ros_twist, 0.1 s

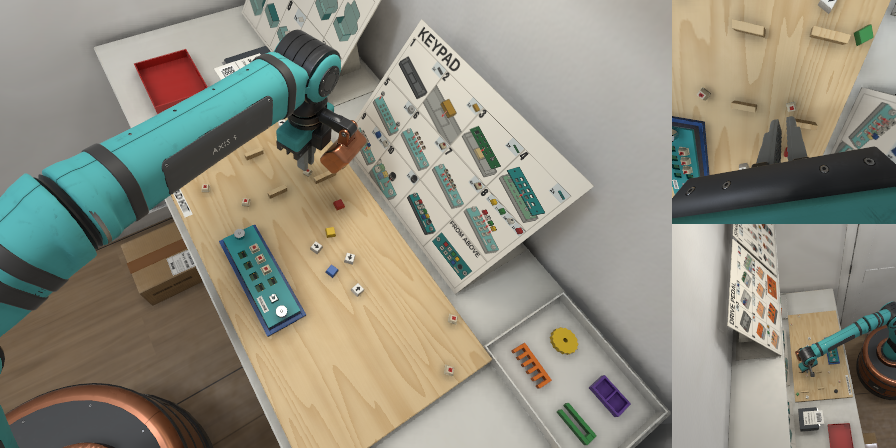R 804 255 83, 0 -1 -100, 92 38 -1, 9. Camera 549 -165 721, 31 37 -87, 84 -54 7

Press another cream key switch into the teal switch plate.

twist: {linear: {x: 0.000, y: 0.000, z: 0.000}, angular: {x: 0.00, y: 0.00, z: 0.00}}
gripper: {position: 0.010}
